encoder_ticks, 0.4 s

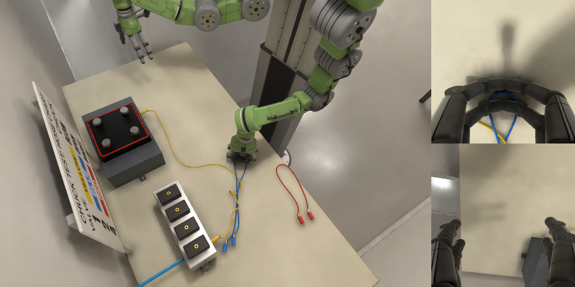R joints 36 -31 95 53 108 161 -18, 377 -416 186, 0 0 -100, 0 100 0, 126, tips 18 -74 147, 18 74 147, -18 74 147, -18 -74 147. L joints -10 -26 16 117 128 137 89, 314 160 -2, 0 1 -100, -66 75 1, 0, tips 18 8 130, 18 -4 131, -18 -6 131, -18 6 131. Torso joints 779. Base. Camera 700 440 895, -34 -38 -86, -76 65 1
2461,1695,3131,2654,3280,3882,1843,126,18,-74,147,18,74,147,-18,74,147,-18,-74,147,1937,1752,2234,3381,3501,3605,3060,0,18,8,130,18,-4,131,-18,-6,131,-18,6,131,779,0,0,2048

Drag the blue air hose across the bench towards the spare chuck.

2462,1695,3131,2654,3281,3882,1843,126,18,-74,147,18,74,147,-18,74,147,-18,-74,147,1924,1745,2229,3391,3505,3609,3090,0,18,4,128,18,1,127,-18,2,128,-18,-1,128,779,0,0,2048
